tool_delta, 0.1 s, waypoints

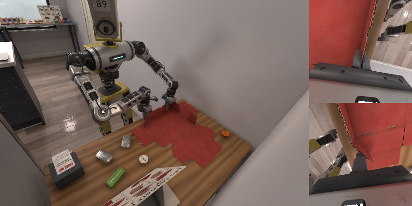R -13 703 731, 4 100 -5, 63 -7 -77, 0. L 149 736 880, -17 96 -20, -65 4 76, 3. Base. Camera 1567, 5 61 79, 100 -8 0

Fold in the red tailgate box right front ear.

R536533502501508500501 L499501500500500501497 B500500500
